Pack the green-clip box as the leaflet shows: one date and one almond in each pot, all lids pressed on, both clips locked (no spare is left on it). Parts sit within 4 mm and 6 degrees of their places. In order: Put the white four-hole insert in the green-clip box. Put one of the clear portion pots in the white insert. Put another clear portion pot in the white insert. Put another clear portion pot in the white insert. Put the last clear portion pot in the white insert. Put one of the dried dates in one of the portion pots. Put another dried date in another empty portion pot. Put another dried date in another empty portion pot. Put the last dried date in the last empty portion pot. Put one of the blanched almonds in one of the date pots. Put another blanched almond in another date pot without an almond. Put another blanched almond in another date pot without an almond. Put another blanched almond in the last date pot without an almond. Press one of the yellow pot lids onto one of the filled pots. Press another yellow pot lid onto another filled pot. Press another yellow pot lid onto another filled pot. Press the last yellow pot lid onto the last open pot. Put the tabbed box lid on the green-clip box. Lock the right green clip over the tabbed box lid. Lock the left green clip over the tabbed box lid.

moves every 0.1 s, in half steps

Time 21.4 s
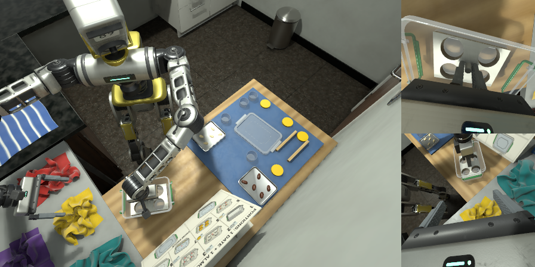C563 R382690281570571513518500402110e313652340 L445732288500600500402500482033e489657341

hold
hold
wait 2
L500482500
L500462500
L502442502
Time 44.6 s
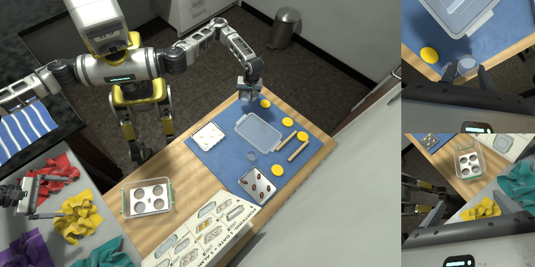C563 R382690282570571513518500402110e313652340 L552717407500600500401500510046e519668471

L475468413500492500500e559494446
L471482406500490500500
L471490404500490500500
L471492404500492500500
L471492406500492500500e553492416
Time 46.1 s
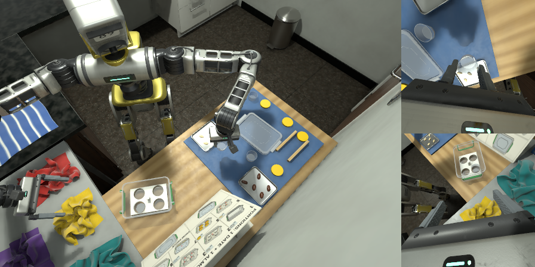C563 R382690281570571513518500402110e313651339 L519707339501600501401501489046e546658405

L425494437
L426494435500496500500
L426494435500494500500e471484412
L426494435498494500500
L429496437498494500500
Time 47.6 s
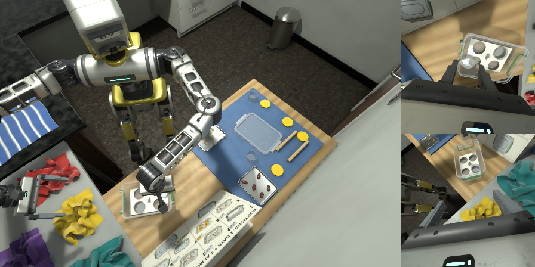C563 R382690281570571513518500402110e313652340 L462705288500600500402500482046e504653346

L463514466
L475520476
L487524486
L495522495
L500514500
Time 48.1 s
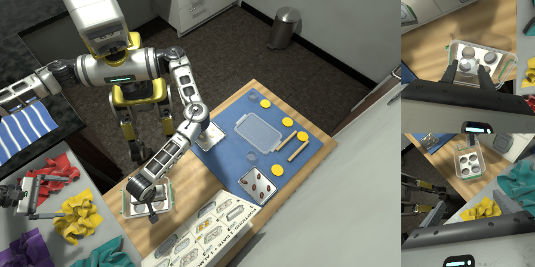C563 R382690281570571513518500402110e313652340 L456710283500600500402500482046e496656343

hold
hold
hold
L500516500
L498532500
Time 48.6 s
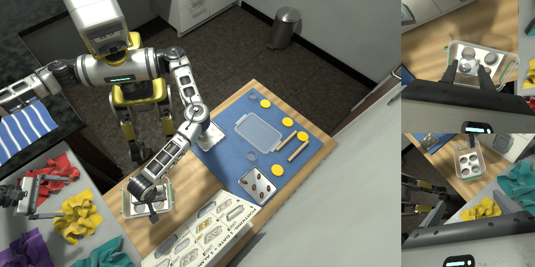C563 R382690281570571513518500402110e313652340 L456713283500600500402500482046e496656343

L496544501
L496546499
L498550498
L500548500
L500544500
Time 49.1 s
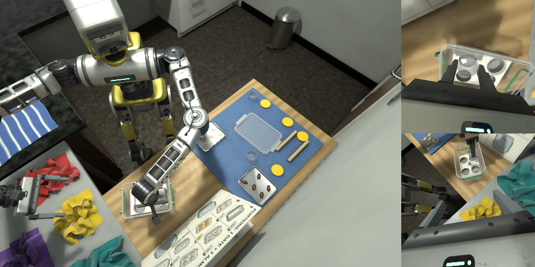C563 R382690281570571513518500402110e313652340 L455725283500600500402500482046e495663342

L500538500
L500530500
L500520500
L500510500
L500504500
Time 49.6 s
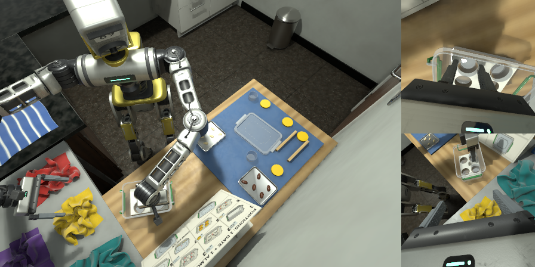C563 R382690281570571513518500402110e313652340 L455731283500600500402500483046e495666342

hold
hold
L500500500500500500510
hold
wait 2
L500482500
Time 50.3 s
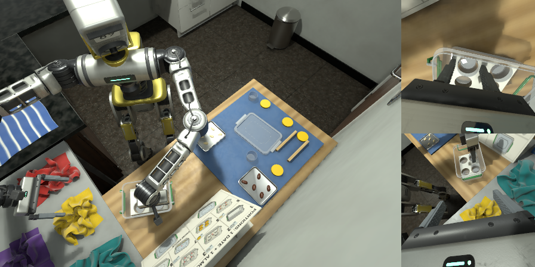C563 R382690281570571513518500402110e313652340 L455731283500600500402500483056e495666342

L500462500
L500442500
L502430502
L512420512
L527422523
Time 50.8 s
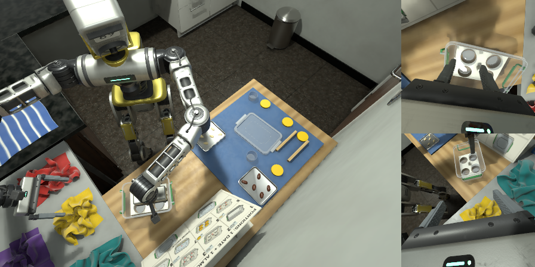C563 R382690281570571513518500402110e313652340 L456716284500600500402500483056e497658343

L549444541
L566472556
L576492565
L576500567
L574504567
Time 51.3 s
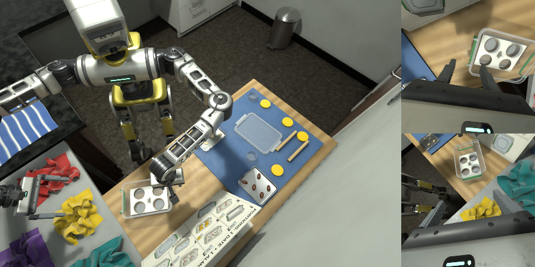C563 R382690281570570513518500402110e313652340 L473708298500600499402500482056e518655355

L574504567
L576504567e567498572
L576502567502500500506
L576502567
L576504567
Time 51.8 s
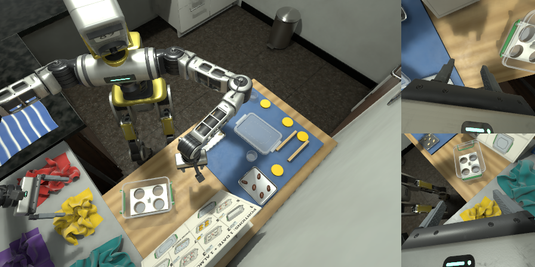C563 R382690281570570513518500402110e313652340 L493709316500600500402500482062e535655374

L576506567
L576506567
L576504565
L578504564
L578504564
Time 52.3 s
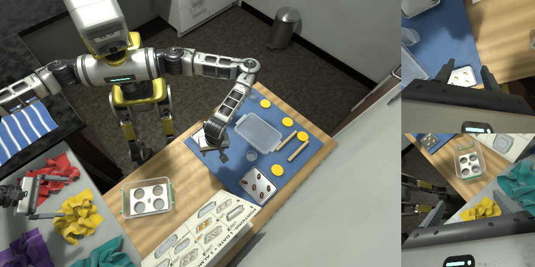C563 R382690281570570513518500402110e313652340 L513710333500600500402500482062e545658398

L578504564
L575504563
L574504565500500500506
L571504570
L568504574
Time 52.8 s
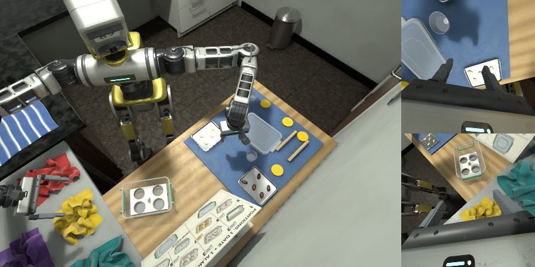C563 R382690281570571513518500402110e313652340 L533711351500600499402500483068e546661422

L558502580
Re500498500 L549502586e476516586
L544502591
L540502592
L538502592
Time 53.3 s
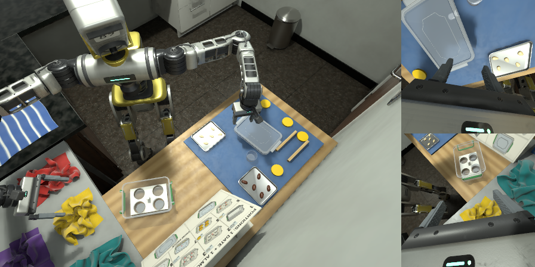C563 R382690281570571513518500402110e313652340 L547712374500600499402500482068e539664446

L538502590e459512569
L540502590
L540502592
L538502592e452508556
L536504593
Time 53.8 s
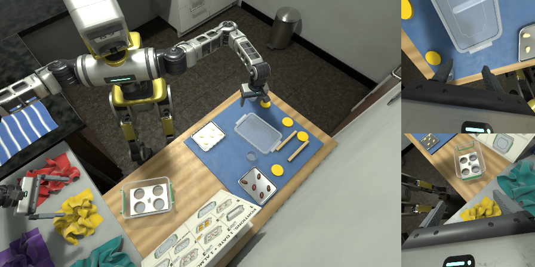C563 R382690281570571513518500402110e313652340 L557712399500600499402500482068e526667464

L533504587
L532504581e462504534
L528512570
L524522559
L516530540
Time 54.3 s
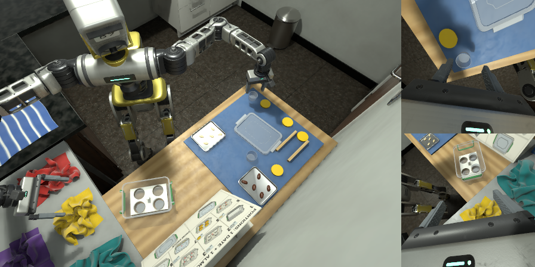C563 R382690281570571513518500402110e313652340 L565715419500600499402500483068e517668472

L508536521e491512506
L503532507
L502524502
L500514500
hold
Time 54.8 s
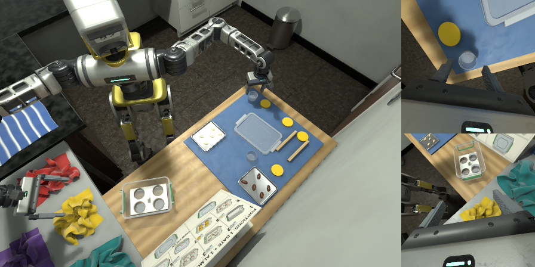C563 R382690281570571513518500402110e313652340 L566722422500600500402500482068e515669473

hold
hold
L500510500500500500492
L500522500
L500528502
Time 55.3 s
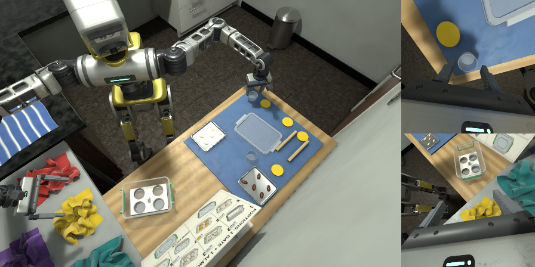C563 R382690281570571513518500402110e313652340 L566725422500600500402500482060e515670473

L500526502
L500524500e500510498
L500518500
L500510500
hold
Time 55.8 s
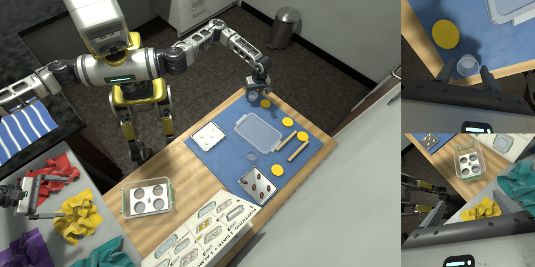C563 R382690281570571513518500402110e313652340 L566730422500600500402500482060e515671473

hold
hold
L500500500500500500497
hold
L500500500500500500497
hold
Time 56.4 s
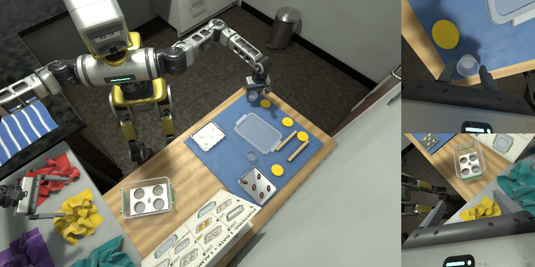C563 R382690281570571513518500402110e313652340 L566730422500600500402500482054e515671473

L500500500500500500497
hold
L500500500500500500497
hold
L500500500500500500497
hold
L500500500500500500497
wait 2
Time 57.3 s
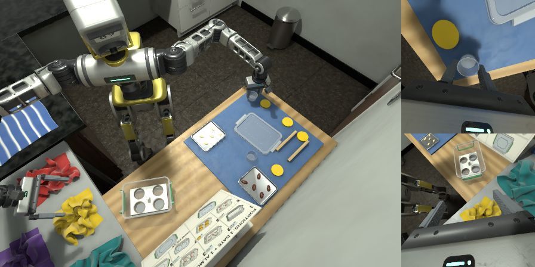C563 R382690281570571513518500402110e313652340 L566730422500600500402500482047e515671473

L500482500500500500497
L500462498
L496444491e506490497
L492436479
L481440455
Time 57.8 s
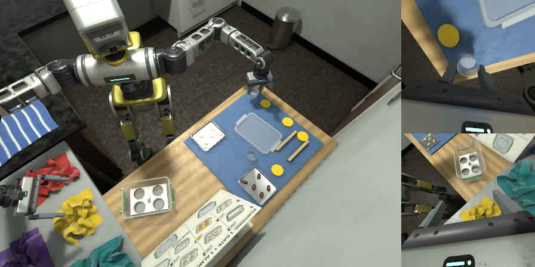C563 R382690281570571513518500402110e313652340 L565719420501600499402500482047e516669473

L470454430e532490475
L465472413
L464486407
L462492408e549498450
L461492406
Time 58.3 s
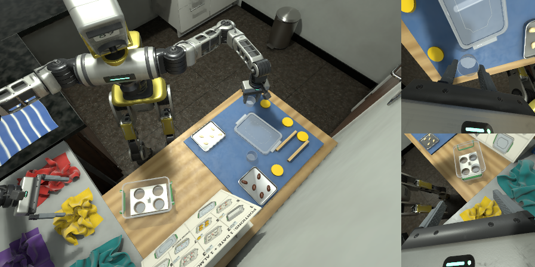C563 R382690281570571513518500402110e313651340 L556712398500600500402500482047e527667463

L463492405
L462492408
L461492406e547492426
L461492406
L461494406
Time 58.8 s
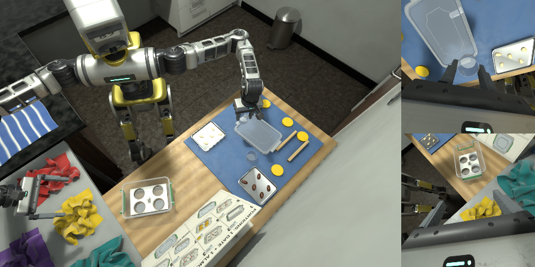C563 R382690281570571513518500402110e313652340 L546710373501600500402501482047e540664444

L456494409
L450494412
L445494417
L436494423
L431492428
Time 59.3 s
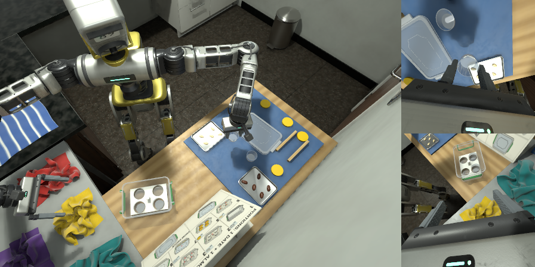C563 R382690281570571513518500402110e313652340 L532708350500600500402500482047e546660420

L425492431
L424494433
L422496436e489482411
L422494436
L422492434
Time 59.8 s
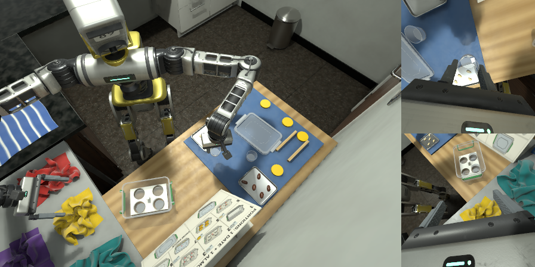C563 R382690281570571513518500402110e313651340 L512706332501600500402501482047e544656396

L420494436
L419496438
L419496440
L416496445e454486421
L411496452
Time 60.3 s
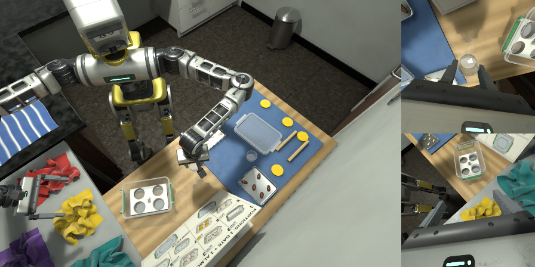C563 R382690281570571513518500402110e313651340 L490705316500600500402501482047e534654373

L406496457
L405498462
L405500462
L405498463
L405498463
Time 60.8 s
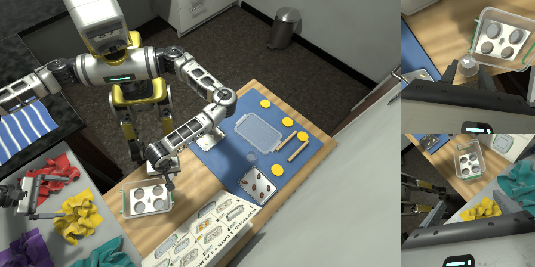C563 R382690281570571513518500402110e313651340 L465705305501600500402501482047e517653354

L407500463
L410500465
L416500467
L425504472
L435508478
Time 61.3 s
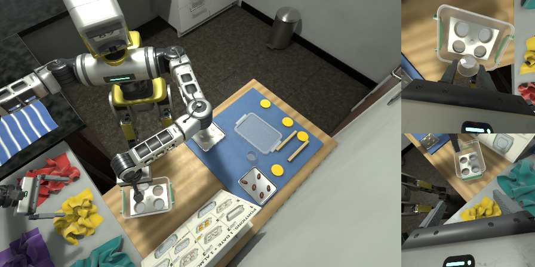C563 R382690281570571513518500402110e313651340 L442705296501600500402501482047e496653343

L449514481
L462522485
L480524492
L493522497
L500514500
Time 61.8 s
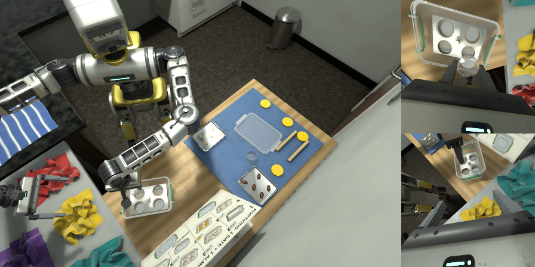C563 R382690281570571513518500402110e313651340 L433710293500600500402500482047e488655340

hold
hold
hold
L500516500
L500534500
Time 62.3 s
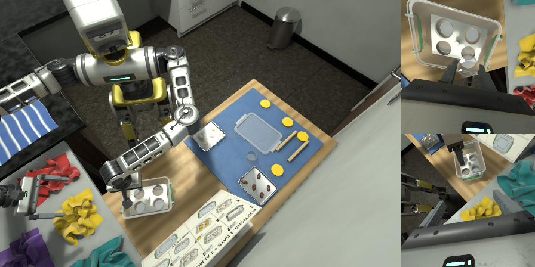C563 R382690281570571513518500402110e313651340 L433713293500600500402500482047e488656340

L500546500
L500546500
L500548500
L500548500
L500544500
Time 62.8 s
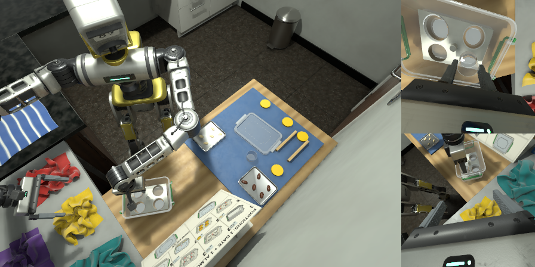C563 R382690281570571513518500402110e313651340 L433725293500600500402500482047e487663340

L500538500
L500530500
L500522500
hold
hold
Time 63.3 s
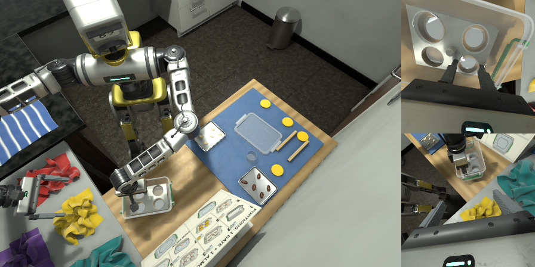C563 R382690281570571513518500402110e313651340 L433731293500600500402500482047e487666340

hold
L500500500500500500509
hold
hold
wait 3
L500482500
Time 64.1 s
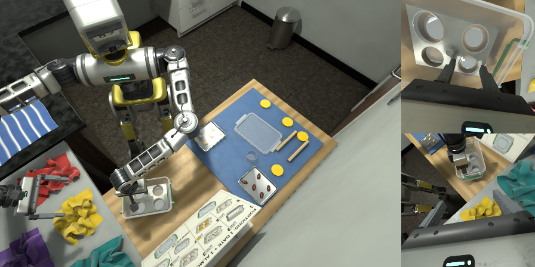C563 R382690281570571513518500402110e313651340 L433731293501600500402500482056e487666340

L500462500
L500442500
L504430501
L520420506
L537420513e539452513
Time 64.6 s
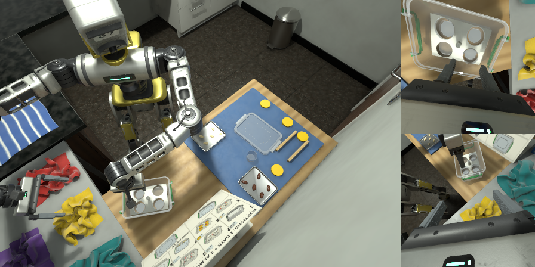C563 R382690281570571513518500402110e313651340 L436714294500600500402500482056e490658341

L562444525
L582470533
L594490535
L597500536
L595502537
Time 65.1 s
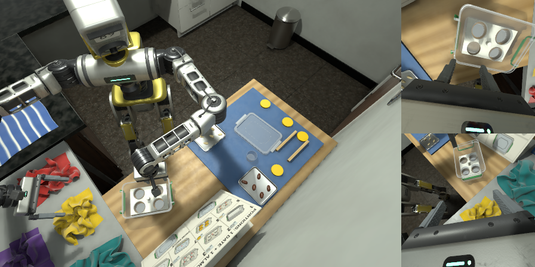C563 R382690281570571513518500402110e313652340 L459708303500600499402500483056e510653350

L595502537
L595502537
L595502537
L595502537
L595504537502500500512
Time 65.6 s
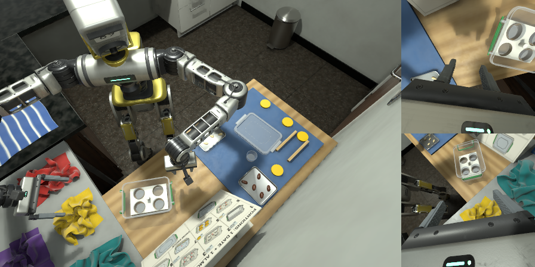C563 R382690281570570513518500402110e313652340 L484708313500600500402500483057e529655366

L595504537
L597504536e544500571
L596506534
L596506532
L594506533
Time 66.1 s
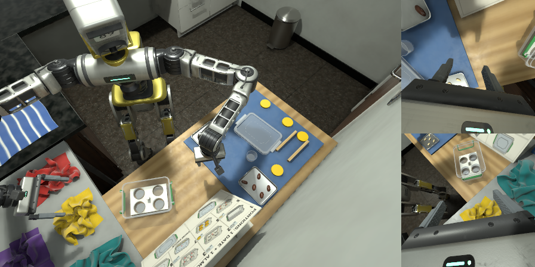C563 R382690281570571513518500402110e313652340 L510710322500600500402500483068e541656385

L596504530
L596506530
L598508532
L598508532
L596506530
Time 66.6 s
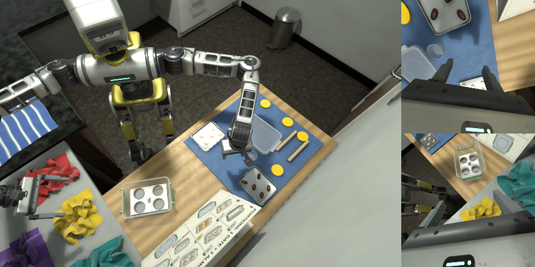C563 R382690281570571513518500402110e313652340 L535712330500600500402500482068e545659400

L591504527
L585508526
L574516524
L561522521
L541530512
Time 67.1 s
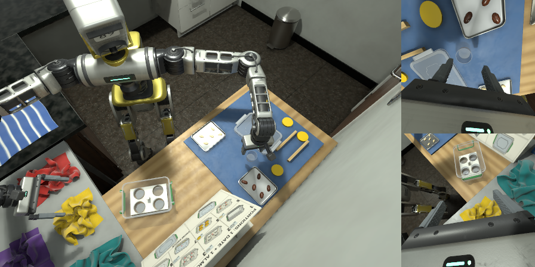C563 R382690281570571513518500402110e313652340 L555715336500600500402500482068e546660408

L522538508
L509536502
L502526502
L498514498
L498504500
